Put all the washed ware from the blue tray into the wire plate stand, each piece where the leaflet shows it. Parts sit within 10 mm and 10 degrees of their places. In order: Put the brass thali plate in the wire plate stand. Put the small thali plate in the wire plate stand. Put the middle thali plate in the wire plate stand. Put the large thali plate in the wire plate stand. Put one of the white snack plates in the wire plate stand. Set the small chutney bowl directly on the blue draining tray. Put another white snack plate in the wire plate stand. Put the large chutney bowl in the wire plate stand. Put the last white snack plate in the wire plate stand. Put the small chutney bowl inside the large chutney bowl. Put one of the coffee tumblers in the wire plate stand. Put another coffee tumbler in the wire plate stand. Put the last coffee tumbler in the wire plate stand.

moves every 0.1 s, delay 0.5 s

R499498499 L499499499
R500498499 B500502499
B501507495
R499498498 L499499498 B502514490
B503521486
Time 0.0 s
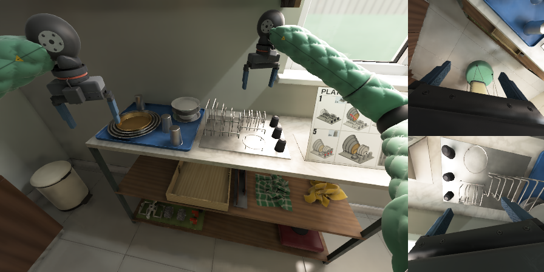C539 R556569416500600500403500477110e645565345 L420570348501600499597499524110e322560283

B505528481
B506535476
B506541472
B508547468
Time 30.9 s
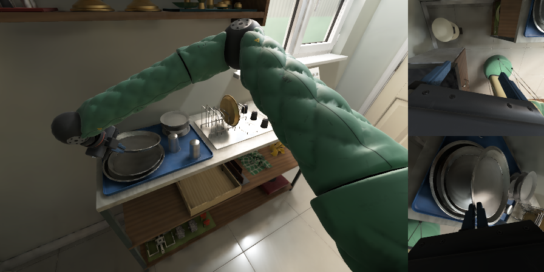C539 R420610366514585550522448582005e529519369 L353570292501600499597499524110e312553180

R546477508488509506500e554507501
R549481507488509507500e556508498
R551484507488509507500
R551486508488509507500
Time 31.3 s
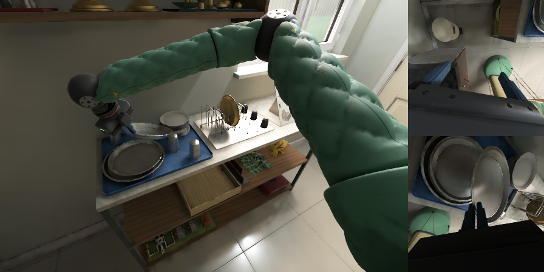C539 R431595370514592537533461586005e550515371 L353570292501600499597499524110e311553180

R550488508489509508500
R549487509489509508500
R548485510489509508500e552516486
R548484510490509508500e551515483
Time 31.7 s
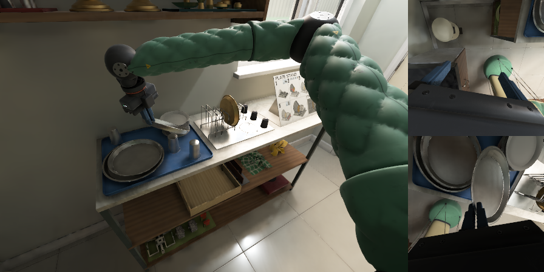C539 R452584374508598516548483586005e575516371 L352570292501600499597499524110e311553179

R548484509490508509500e551515480
R548485508490508510500
R550484509491509510500
R548485510491508510500
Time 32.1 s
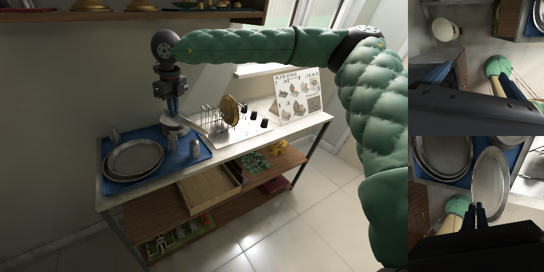C539 R473578378497600497560504580005e602524366 L352570292501600499597499524110e311553179

R547485513491508510500
R546485515492509510500e535514475
R546487518492509511500e534515474
R545490520493509511500e528515477
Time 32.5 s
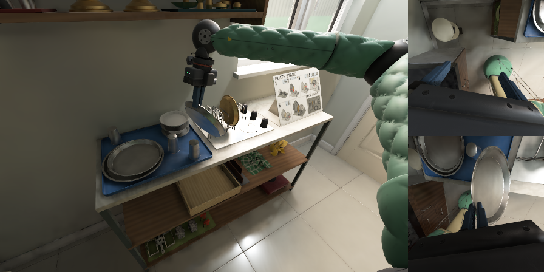C539 R493572383481597483568525569005e627530357 L352570292501600499597499524110e311553179

R544494525493509511500e523515480
R540496527494508510500e516512485
R532500529495506508500
R525501529497505507500
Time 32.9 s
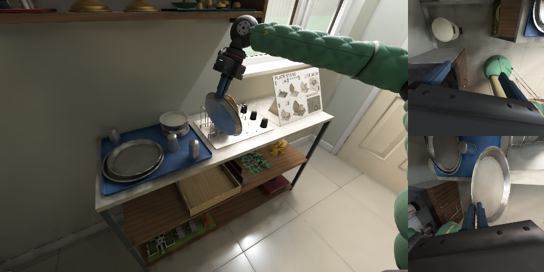C539 R513566389464590474571544555005e645537345 L351570292501600499597499524110e310553179

R515504524498503504500
R509506518499502502500
R504503510
hold
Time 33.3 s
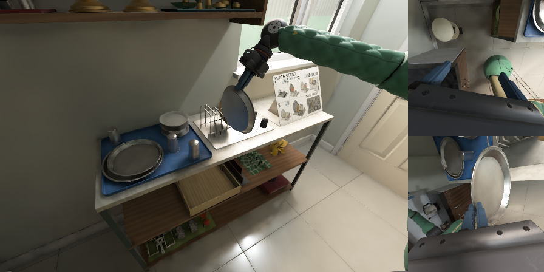C539 R531563399447579470568561541005e657543335 L351570292501600499597499524110e310553179

hold
hold
R501499499
hold
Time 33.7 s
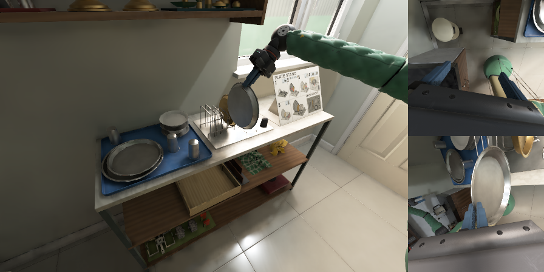C539 R539564411440574470566567534005e658546334 L351569292501600499597499524110e310553179

hold
R500499499
hold
hold
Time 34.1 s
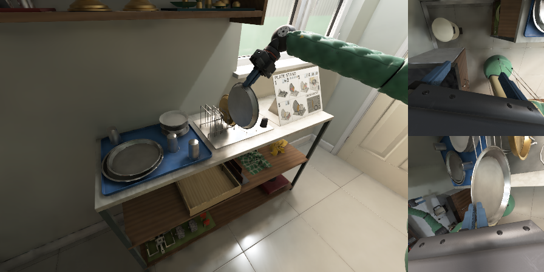C539 R539565411440574471566567534005e658546334 L351569292501600499597499524110e310553179

hold
R499502504499500501500
R497505509
R495508512
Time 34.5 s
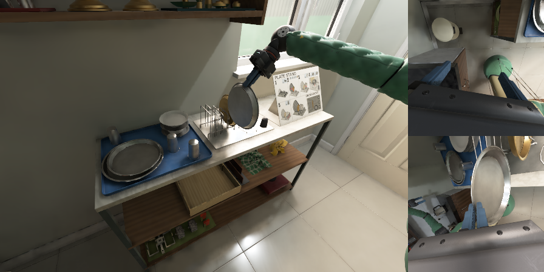C539 R539565411440574471566567534005e657546334 L351569292501600499597499524110e310553179

R495508513
R494507514
R494507514
R492509517
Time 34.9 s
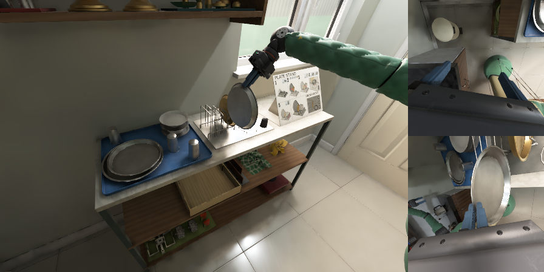C539 R538566413439573470565568534005e657546335 L351569292501600499597499524110e310553179

R490510522e479501519
R487512526e474500523
R486514529
R486514529
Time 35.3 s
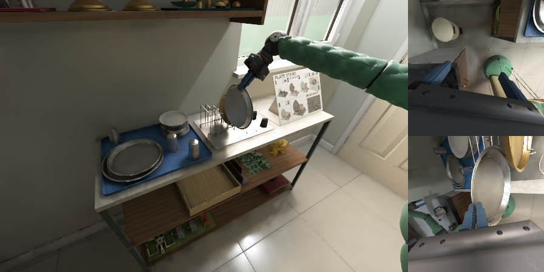C539 R535570419439573470565568534005e653548339 L351569292501600499597499524110e310553179

R488512527
R489511523
R491511518
R495509511
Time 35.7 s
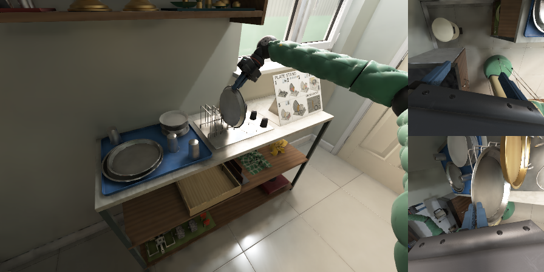C539 R531575428439573470565568534005e645548346 L351569292501600499597499524110e310553179

R497508506
R499508503
R499508502
R500504501
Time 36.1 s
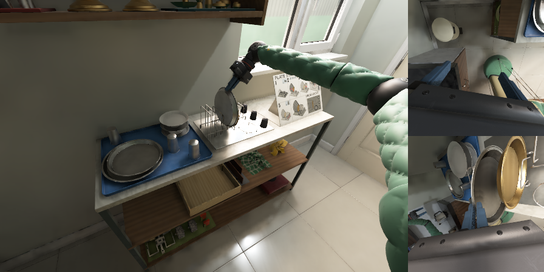C539 R525582441439573470565568534005e635551353 L351570292501600499597499524110e310553178

hold
hold
R501499499500500500500
hold
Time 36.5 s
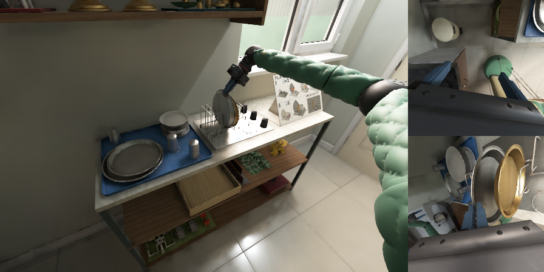C539 R523586444439574470565568534005e632553356 L351570292501600499597499524110e310553178

hold
hold
R501498499
hold
hold
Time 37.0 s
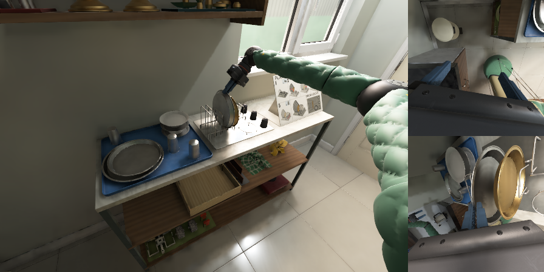C539 R523587444439573470565568533005e631553357 L351570292501600499597499524110e310553178

hold
R502498499500500500515
R502498498500500500510
hold
R501499499
hold
R505495501
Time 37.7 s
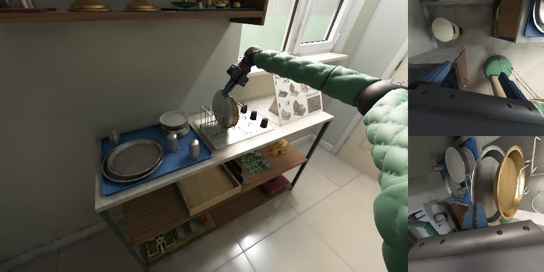C539 R522587444439574470565568533005e631553356 L351570292501600499597499524110e310553178

R512488504501500501500
R520483497502498499500
R526482482502497497500
R519485467503495494500
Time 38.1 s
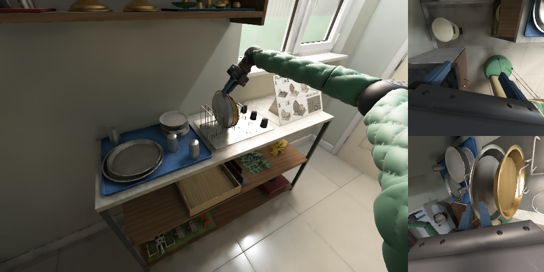C539 R523587444439574470566568533015e631553357 L351570292501600499597499524110e310553178

R506491456505493492500
R487500455506492490500
R474507460506492489500e494491504
R464509465506491490500e484489511
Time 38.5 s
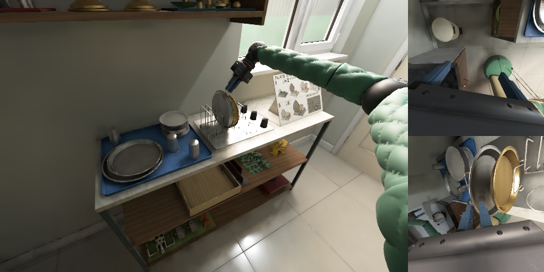C539 R527583444440574470565567535015e633551355 L351570292501600499597499524110e310553178

R462510467506491491500
R463511468507492491500
R462511469507492491500
R461512471508493491500
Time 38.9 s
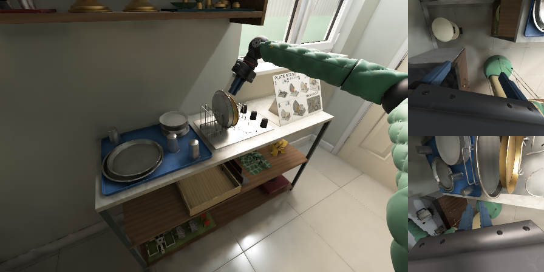C539 R527580426454584471569555547015e641548350 L351570292501600500597499524110e310553179

R460512473508493492500e467491519
R460513473508493492500e464489519
R462514473508493492500
R462515473508492492500
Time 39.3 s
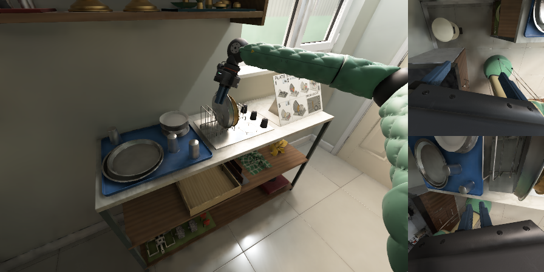C539 R511586412470592475569539560015e635544353 L351570292501600499597499524110e310553178

R462514473509492493500
R462514473509493493500
R462514474509493493500e453490516
R461515475510493493500
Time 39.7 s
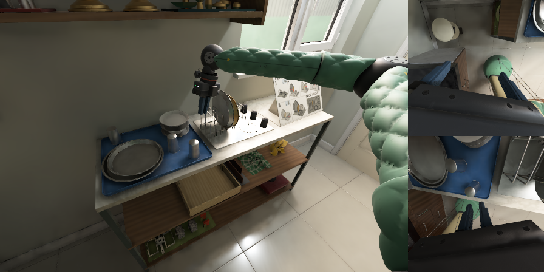C539 R493592400484597484566522572015e623539360 L351570292501600499597499524110e310553179

R460514476510493494500
R460514475510493494500
R459514475510492494500
R460513476510492495500
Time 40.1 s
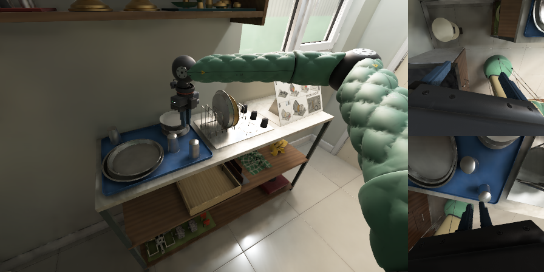C539 R477599389497600496559505581015e607536367 L352570292501600499597499524110e311553179

R461513476511493495500e439495505
R460514475511493495500e435494502
R459514475511493495500
R459514475511492495500
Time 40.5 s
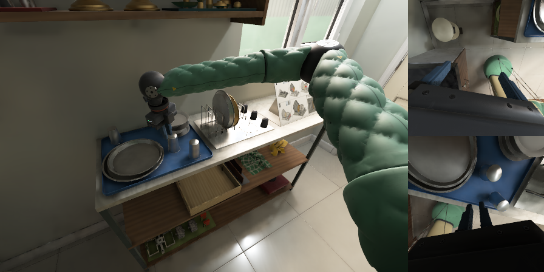C539 R459606378507599511549487586015e585531373 L352570292501600499597499524110e311553179

R459512476511492496500
R460513477511493497500
R460516477511493497500
R465519480510493497500
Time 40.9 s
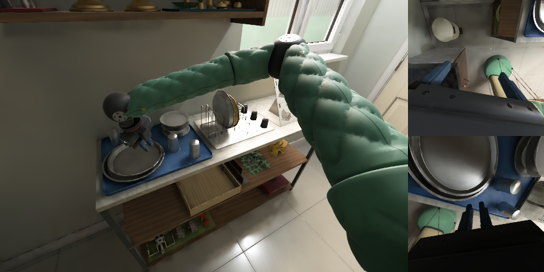C539 R441613368512595528538469587015e560528375 L352570292501600499597499524110e311553179

R472521485509495498500
R482522491506496499500e464511490
R491519497503498500500
R498513500
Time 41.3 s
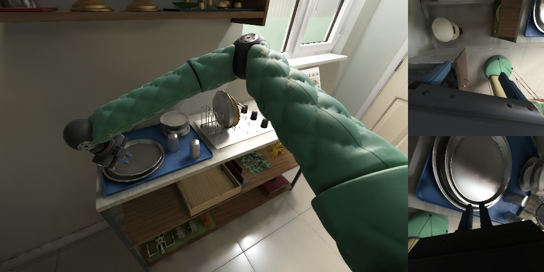C539 R423619358514588545526453584015e533528372 L353570292501600499597499524110e311553180

hold
R501499499
hold
hold
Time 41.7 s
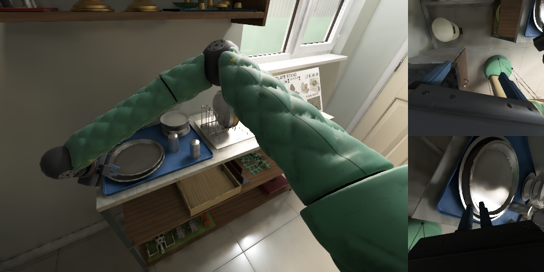C539 R412629353514582555518443580015e514531367 L353570293501600499597499524110e312553180

hold
hold
hold
hold
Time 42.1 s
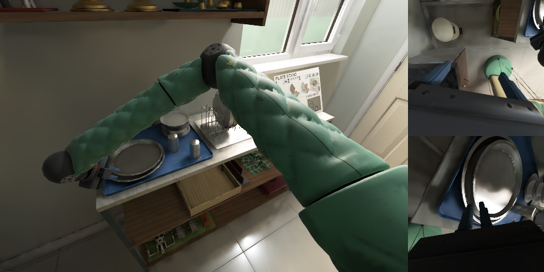C539 R412632353513582555519443580015e512532366 L353570292501600499597499524110e311553180

R502503503
R502509507
R503512510500499500500
R503512510
R503510508
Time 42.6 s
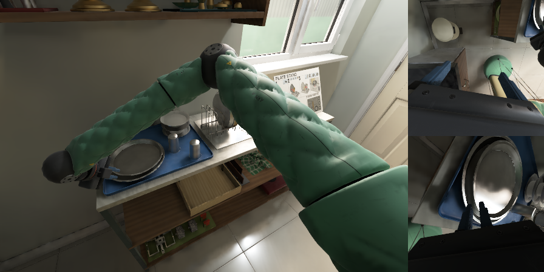C539 R412632353513582555518443580015e512532367 L353570292501600499597499524110e312553180

R503509506
R503504503
R502500501
hold
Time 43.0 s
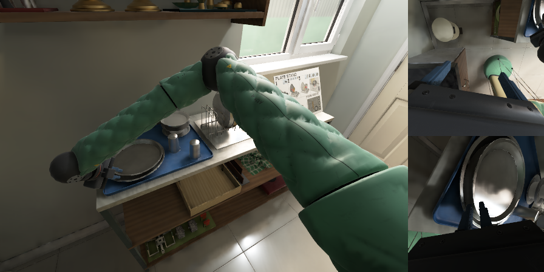C539 R412636356513582555518443580015e512535367 L353570292501600499597499524110e312553180

R501498499500500500485
hold
hold
hold
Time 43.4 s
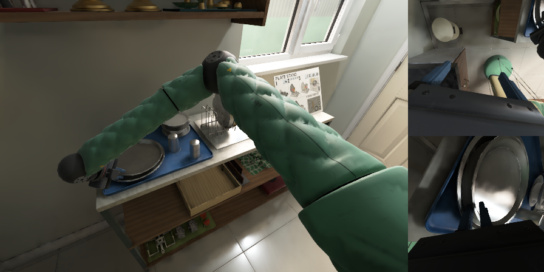C539 R413640359513582555518443580015e513537368 L353570292501600499597499524110e312553180

R501498499
R501491499500500500500
R501483499
R502477499
R502474499
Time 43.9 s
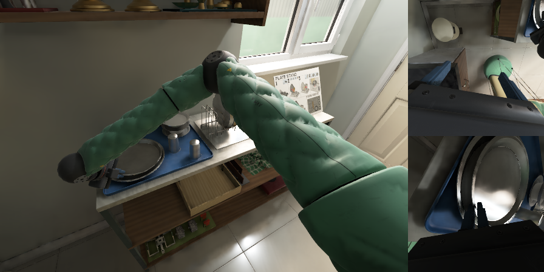C539 R413639359513582555518443580007e513537368 L353570292501600499597499524110e312553180

R501472499
R500474499
R500479499
R501484499
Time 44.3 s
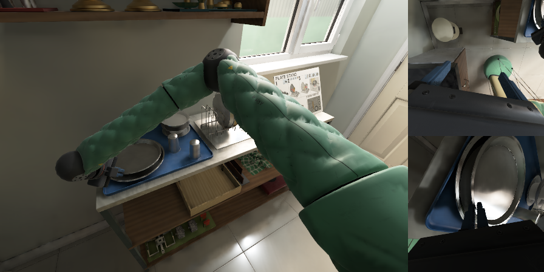C539 R413636359513582556518443580006e514535368 L353570292501600499597499524110e312553180

R502490499
R501495499
R501497499502500500500
hold
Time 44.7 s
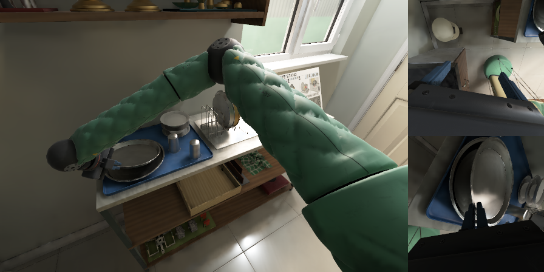C539 R413626359513582555518443581005e516529368 L353570292501600499597499524110e312553180

R501496499
R503488499500501500500
R505477499499501501500
R510466499497502502500
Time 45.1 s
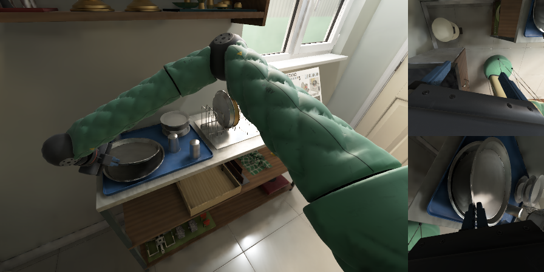C539 R413622358513583555518444581005e517527367 L353570292501600499597499524110e312553180

R516460498495504502500e520485502
R520455498494505503500e527484503
R524454496492506504500e533487504
R530456498491507505500e540489505
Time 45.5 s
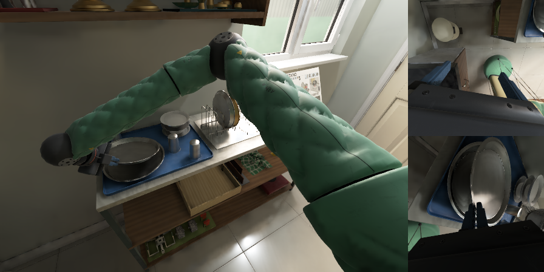C539 R413621358513582555518443580005e518526367 L353570292501600499597499524110e312553180

R535460500491507506500
R540465503490508506500
R543471506490508506500
R544475508490508506500
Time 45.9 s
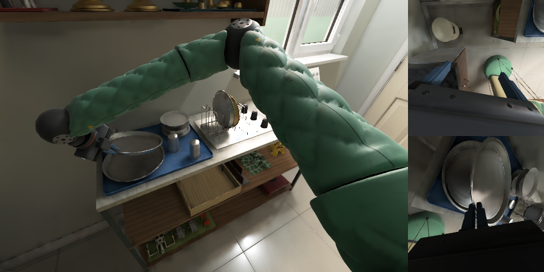C539 R418604358513587548524450583005e528519368 L353570292501600499597499524110e312553180

R546478508490508507500
R548481509490508507500e560513499
R550483511490508507500e561513495
R548483511491508507500e558512492
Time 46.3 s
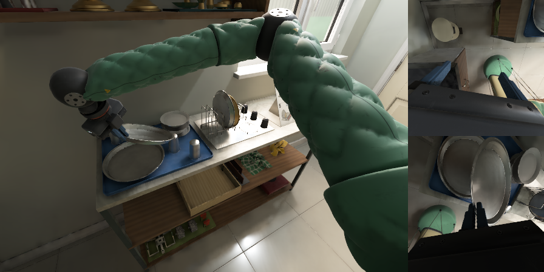C539 R433587358509594533537466586005e550515371 L353570292501600499597499524110e311553180

R547483511491508508500e558516490
R546483512491508509500e557517487
R547485513491507509500e556518484
R547485514492507509500e553519482
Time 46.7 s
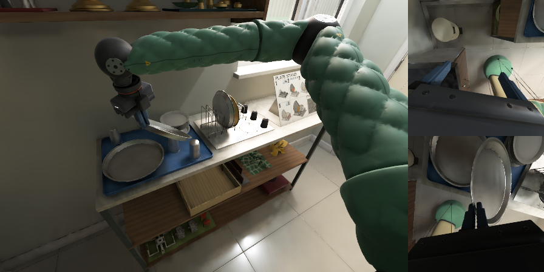C539 R452578362502599517550485585005e577518371 L352570292501600499597499524110e311553179

R548486516492508509500e553519479
R547487516492507510500e549519477
R547487517492507511500e547521475
R547486517492507511500e545519473
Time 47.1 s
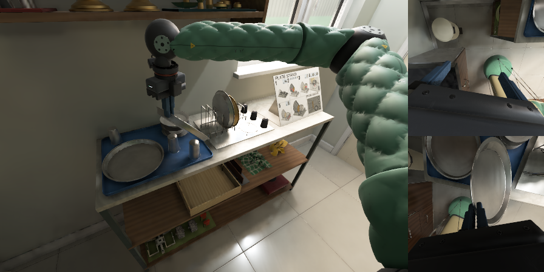C539 R469572366492600504560501580005e604524366 L352570292501600499597499524110e311553179

R547487516493507511500e541518472
R546486516493508512500e539519471
R544486517493507512500e536517471
R545486519494507513500e532515471
